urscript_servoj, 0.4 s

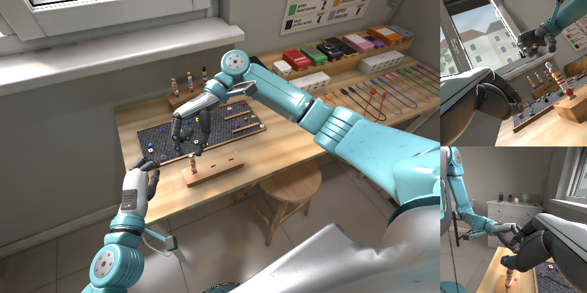R joints 53 33 -38 82 113 -87 -34, 448 -113 129, -56 40 -73, 28 91 30, 14, tips 15 26 125, 15 67 126, 6 44 74. L joints 12 16 -46 109 -59 -21 80, 485 -27 59, 64 -49 -59, -60 15 -78, 2, tips 15 -38 124, 21 -55 125, 4 -56 125. Torso joints 228. Base. Camera 166 -36 523, 52 -29 -80, -49 -87 0
servoj([0.9253, 0.5786, -0.6548, 1.4377, 1.9738, -1.5150, -0.5864]) # right
rq_move(217) # right
set_thumb([0.015, 0.026, 0.125]) # right
set_index([0.015, 0.067, 0.126]) # right
set_middle([0.006, 0.044, 0.074]) # right
servoj([0.2068, 0.2737, -0.7997, 1.8996, -1.0274, -0.3679, 1.4038]) # left
rq_move(249) # left
set_thumb([0.015, -0.038, 0.124]) # left
set_index([0.021, -0.055, 0.125]) # left
set_middle([0.004, -0.056, 0.125]) # left
set_torso([0.228])
set_base([0.000, 0.000, 0.0000])

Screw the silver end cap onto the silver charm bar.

servoj([1.0136, 0.5405, -0.6984, 1.4381, 1.9026, -1.6185, -0.7521]) # right
set_thumb([0.015, 0.027, 0.125]) # right
set_index([0.015, 0.067, 0.125]) # right
set_middle([0.006, 0.044, 0.075]) # right
set_index([0.021, -0.056, 0.125]) # left
